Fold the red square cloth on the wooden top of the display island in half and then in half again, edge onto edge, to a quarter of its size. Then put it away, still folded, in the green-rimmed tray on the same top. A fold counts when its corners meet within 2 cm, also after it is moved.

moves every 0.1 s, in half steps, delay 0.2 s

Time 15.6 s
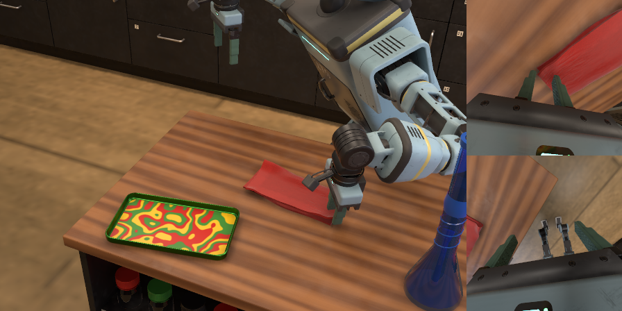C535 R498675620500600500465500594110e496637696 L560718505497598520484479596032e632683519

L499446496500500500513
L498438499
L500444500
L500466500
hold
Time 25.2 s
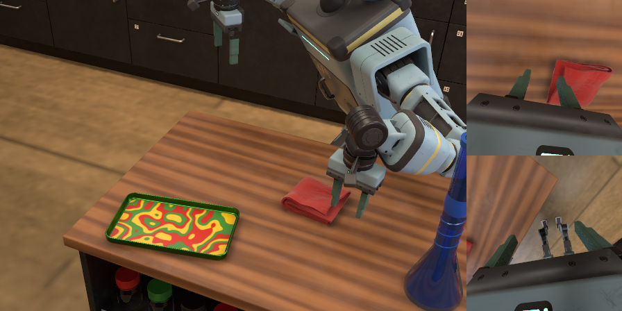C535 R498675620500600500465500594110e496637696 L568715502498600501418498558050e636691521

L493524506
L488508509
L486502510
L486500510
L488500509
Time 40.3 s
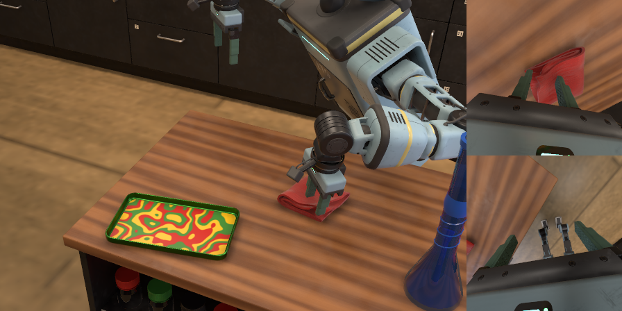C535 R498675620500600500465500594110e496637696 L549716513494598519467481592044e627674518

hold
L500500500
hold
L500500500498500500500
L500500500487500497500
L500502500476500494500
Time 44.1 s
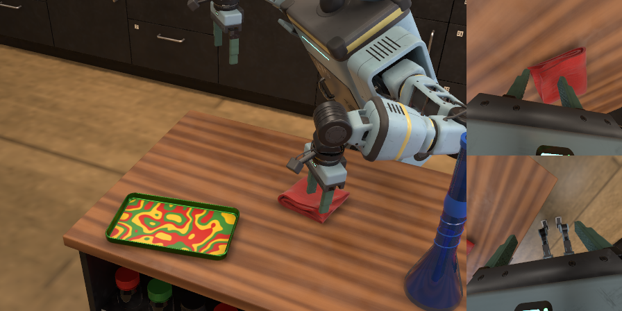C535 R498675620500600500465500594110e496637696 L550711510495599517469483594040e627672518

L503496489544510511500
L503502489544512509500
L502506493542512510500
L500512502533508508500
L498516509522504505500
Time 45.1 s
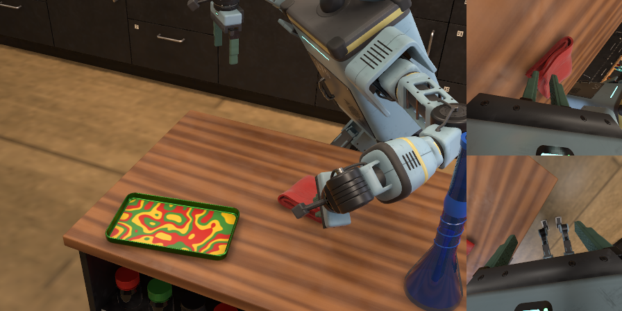C535 R498675620500600500465500594110e496637696 L551713508488573567488432572022e619669517

L498506509501502498500
L499502511
L499494511500500500500
L499492513
L497494513
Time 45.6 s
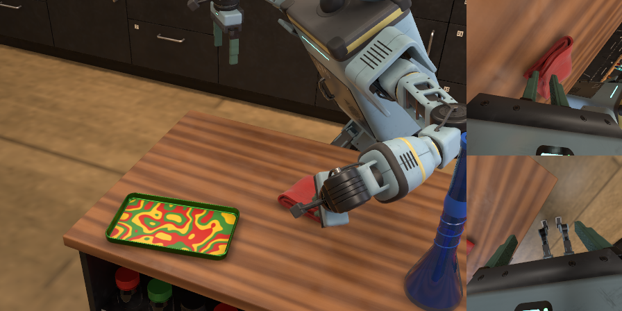C535 R498675620500600500465500594110e496637696 L550713510489573567487432572022e620669517

L496496516
L498498515
hold
hold
hold
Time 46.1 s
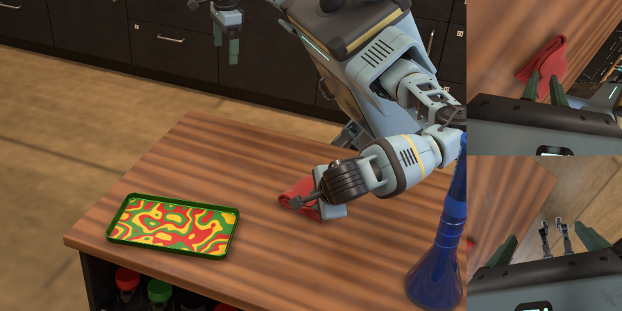C535 R498675620500600500465500594110e496637696 L550713514489573567488432572022e621670517

L498500500500500500478
hold
L500500500
hold
hold
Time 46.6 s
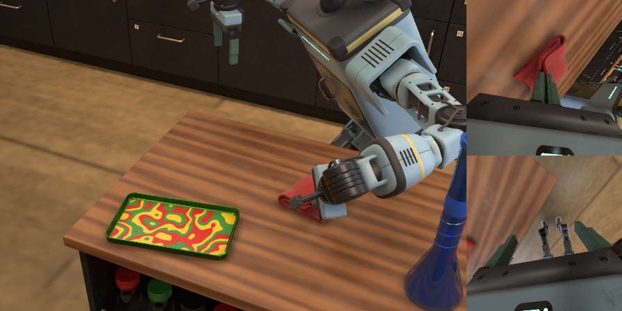C535 R498675620500600500465500594110e496637696 L550712514489573567488432572003e621670517

hold
L501504489504500501500
L505508480509500502500
L506510476511500501500
L504510476511500501500
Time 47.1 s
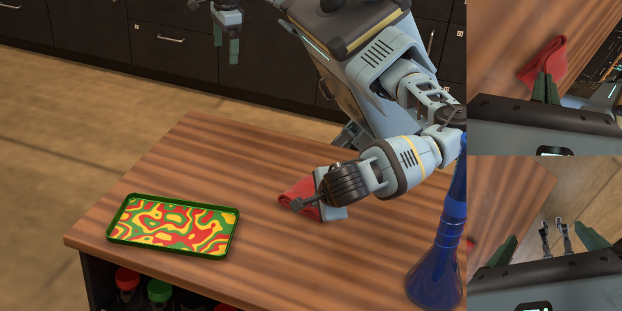C535 R498675620500600500465500594110e496637696 L550713511488571569488430570003e620670517

L503512479509500502500
L504512483
L503506489502500500500
L501502496
hold
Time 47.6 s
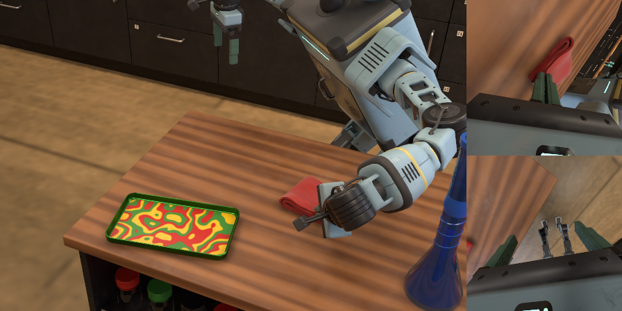C535 R498675620500600500465500594110e496637696 L551716507487566574489425565003e615669517

hold
L502500500
L503498497502500501510
L503498497
hold
hold
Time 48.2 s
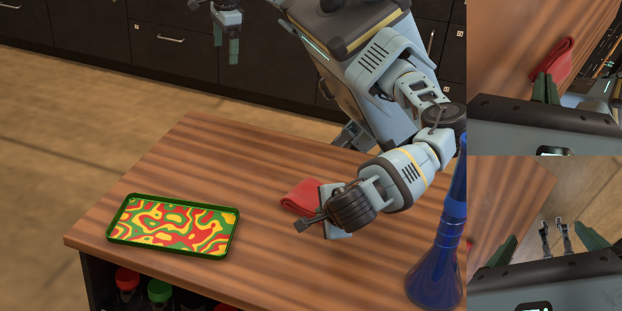C535 R498675620500600500465500594110e496637696 L552716506487566574489425565008e615668517

L502498500
L503490489
L503480481498498499512
L500474484493490496500
L500470494485480491535
L505470505478470487500
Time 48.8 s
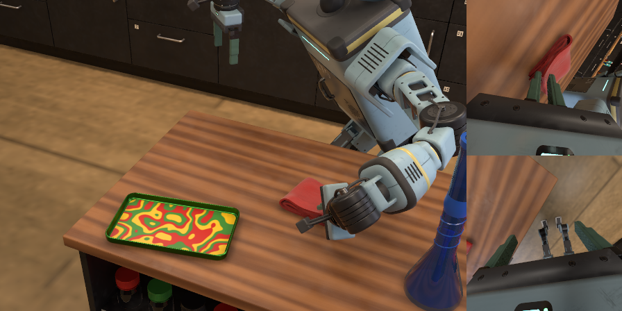C535 R498675620500600500465500594110e496637696 L552713503487566574488425565025e615667517

L505472513473462484500
L505478521471460483500
L505484526471458483500
L507492529471458483500
L509498529471458483500e525546508
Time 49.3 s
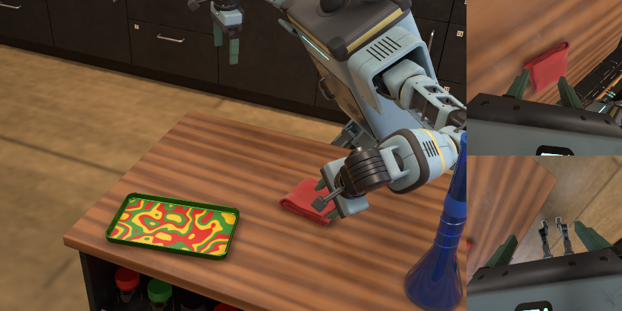C535 R498675620500600500465500594110e496637696 L554706506478583551457445572056e630679519

L509508529473458482500
L511518526475460482500
L507526519480470487500
L505528511488482493500
L503520505495492497500
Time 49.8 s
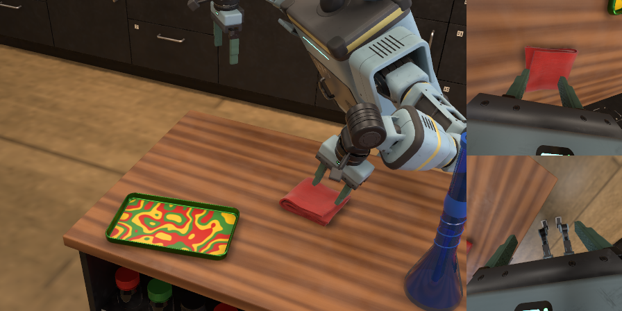C535 R498675620500600500465500594110e496637696 L556707513479595521427470561056e635687520

L500508502
hold
hold
L477496508499500496500
L453492516497500495500
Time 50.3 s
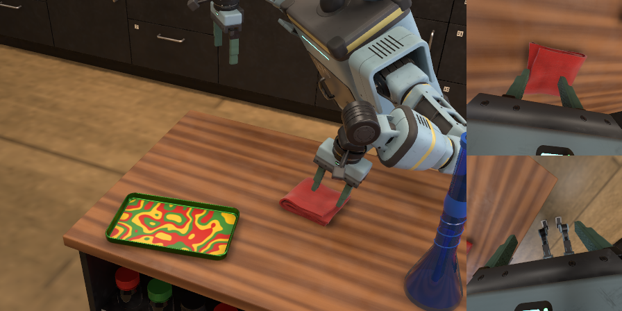C535 R498675620500600500465500594110e496637696 L556712515481597514421477556056e636690521

L431492522494500493500
L422496526494500491500
L418502527494500491500e420394496
L420510527494500491500
L434518523496500493500
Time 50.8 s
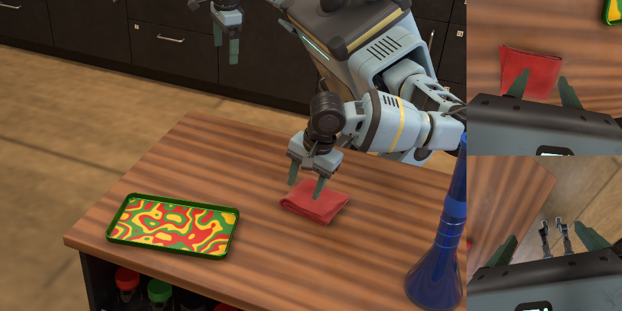C535 R498675620500600500465500594110e496637696 L539710520488599508419486557056e622665518

L453520516497500497500
L477518506
L498510499500500500500
L507506494
L507506496
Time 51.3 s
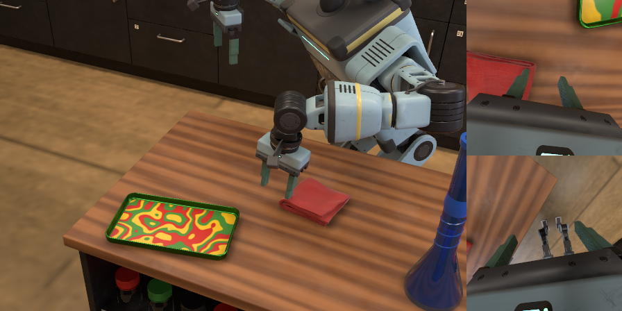C535 R498675620500600500465500594110e496637696 L528715523493600506419491557056e609656519

L504508499
L499508502
L495510503
L495510503
L496508501
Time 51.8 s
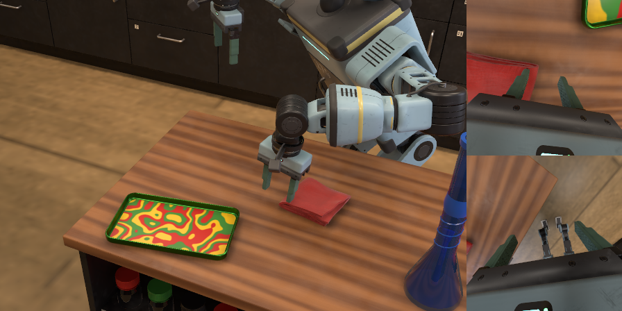C535 R498675620500600500465500594110e496637696 L529717523492600506419490557056e610657519

L498506500
hold
L500500500
L500486500
L502470500
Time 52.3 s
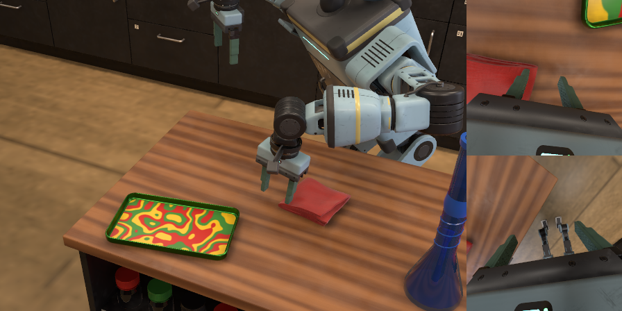C535 R498675620500600500465500594110e496637696 L528718523493600506419491557056e609657519

L519464493501500504500
L542468485503500505500
L566480477506500507500
L579490471506500507500
L585500470506500509500
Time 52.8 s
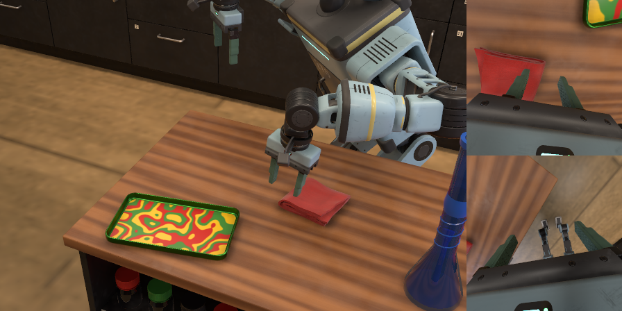C535 R498675620500600500465500594110e496637696 L537710521489599508419486557056e620662518

L584504472506500507500
L572508475503500505500
L557510479503500503500
L532508490
hold
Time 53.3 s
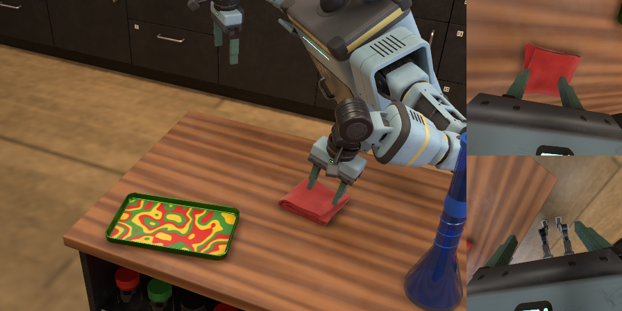C535 R498675620500600500465500594110e496637696 L557711514482597513420478556056e635690521

hold
L500500500500498500500
hold
L500500498500500500500
hold
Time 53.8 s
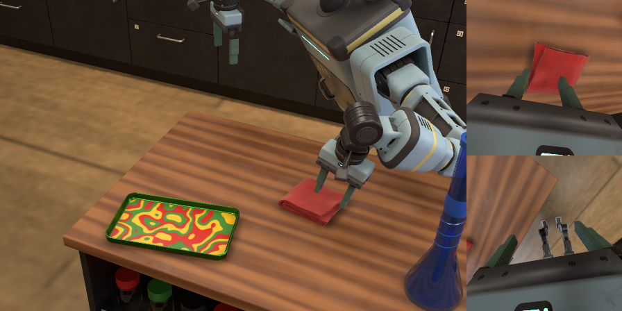C535 R498675620500600500465500594110e496637696 L558712514482597513420478556056e636692521

L500500500
hold
L500504500
L498508499
L498512499
L497512497
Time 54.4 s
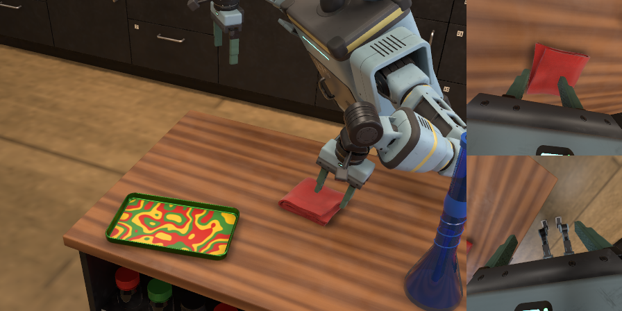C535 R498675620500600500465500594110e496637696 L558712513482597513420478556056e636692521

L498510499
L498510499
L498512499e504500501
L500512498e509498502
L500510498e507504502
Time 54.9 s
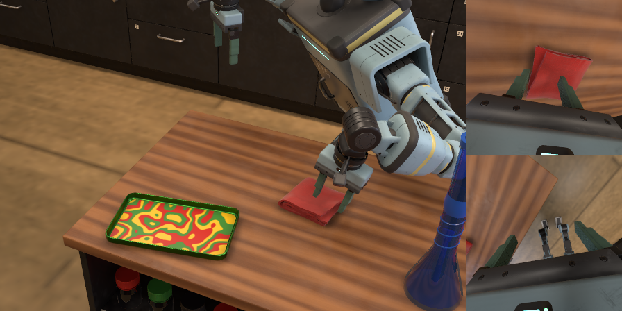C535 R498675620500600500465500594110e496637696 L557715513482597513420478556056e636693521

L500510500498502500500e500508502
L500512500e505508503
L500512500
L500512500
L500512500
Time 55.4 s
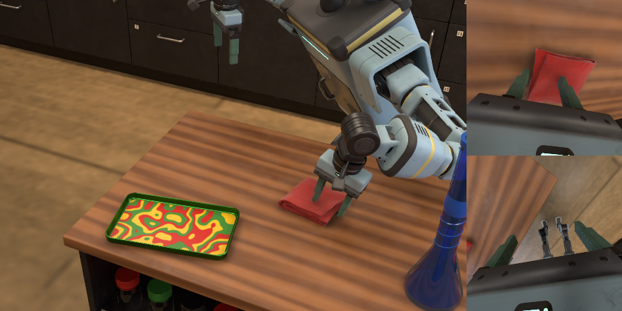C535 R498675620500600500465500594110e496637696 L557718513482598513421478557056e637694522

L500512500
L500512500
L500500500
hold
hold
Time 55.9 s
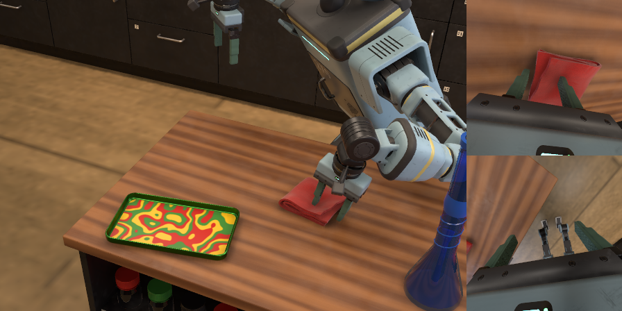C535 R498675620500600500465500594110e496637696 L557720513482598512421478557056e637694522

hold
hold
hold
L500502500500500500486
L498506500502500501500
L496510501503500503475
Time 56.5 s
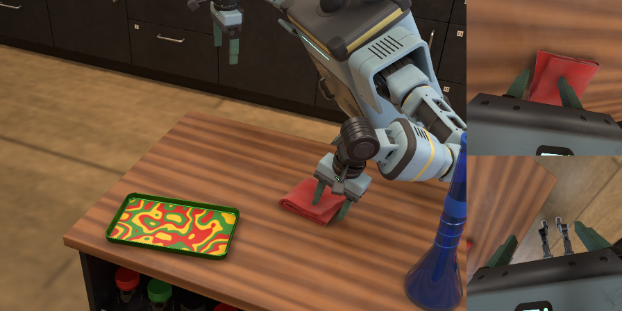C535 R498675620500600500465500594110e496637696 L557720513482597513421478557053e637694522

L493510504506500509500
L489508507510500514490
L486506510516500521490
L486506510518498522490
L491506506512500515490
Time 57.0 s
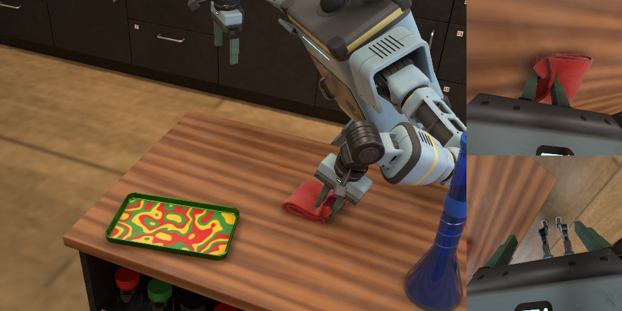C535 R498675620500600500465500594110e496637696 L555721514473594518423467555024e638697523

L497506503503500505490
L497508503502500500490
L499506502502500500491
L498498500500500500491
L498492500500500500491
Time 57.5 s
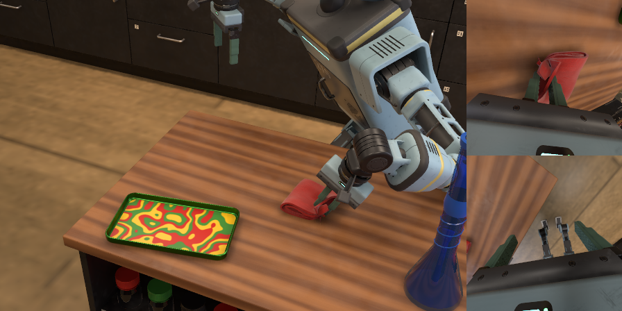C535 R498675620500600500465500594110e496637696 L554720515464590525427456552018e640703525

L499492502
hold
hold
hold
L498484500
L497466503
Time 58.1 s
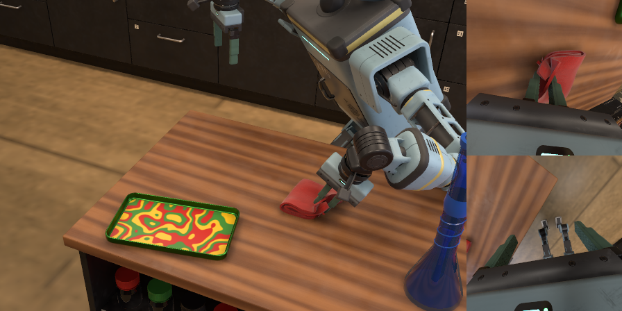C535 R498675620500600500465500594110e496637696 L554719515464590525427456552017e639702525

L493452504
L489450507
L493466504
hold
hold
